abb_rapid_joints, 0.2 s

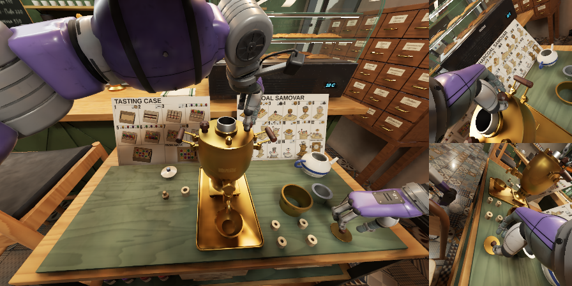R joints 132 111 -113 113 117 -63 -70, 316 -402 69, 0 0 -100, 46 89 0, 28, tips 15 26 124, 23 68 125, 6 68 126, -10 40 66. L joints 139 5 -86 86 78 -74 52, 526 -152 287, 0 1 -100, -84 54 1, 20, tips 16 -28 124, 24 -63 125, 6 -64 125, -10 -40 59. Torso joints 345. Base. Head -8 37. Camera 195 -12 479, 79 -11 -60, -14 -99 0
T_ROB_R: MoveAbsJ [131.9,110.7,-112.6,113.4,116.8,-62.7,-70.5], vmax, fine, tool0;
T_ROB_R: g_MoveTo 27.5;
T_ROB_R: Set_thumb [15.0,25.5,124.5];
T_ROB_R: Set_index [23.3,68.0,125.4];
T_ROB_R: Set_middle [5.8,68.1,125.5];
T_ROB_R: Set_ring [-9.8,40.2,66.1];
T_ROB_L: MoveAbsJ [138.8,5.3,-85.6,85.8,77.7,-73.6,51.9], vmax, fine, tool0;
T_ROB_L: g_MoveTo 19.8;
T_ROB_L: Set_thumb [16.2,-28.4,124.1];
T_ROB_L: Set_index [23.7,-62.9,125.5];
T_ROB_L: Set_middle [6.2,-63.6,124.8];
T_ROB_L: Set_ring [-9.7,-40.4,58.9];
Set_torso [345.2];
Set_base [0.0,0.0,0.0];
Set_head [-8.0,37.1];

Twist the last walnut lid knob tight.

T_ROB_R: MoveAbsJ [131.9,110.7,-112.5,113.4,116.7,-62.8,-70.4], vmax, fine, tool0;
T_ROB_R: Set_thumb [15.1,25.6,124.5];
T_ROB_R: Set_index [23.4,68.1,126.1];
T_ROB_R: Set_middle [5.8,68.1,125.6];
T_ROB_R: Set_ring [-9.8,40.2,66.2];
T_ROB_L: MoveAbsJ [132.8,7.9,-79.5,80.8,88.8,-67.8,16.2], vmax, fine, tool0;
T_ROB_L: g_MoveTo 4.9;
T_ROB_L: Set_thumb [15.0,-35.4,123.0];
T_ROB_L: Set_index [22.8,-57.9,124.1];
T_ROB_L: Set_middle [6.3,-61.0,123.8];
T_ROB_L: Set_ring [-9.7,-41.2,58.3];
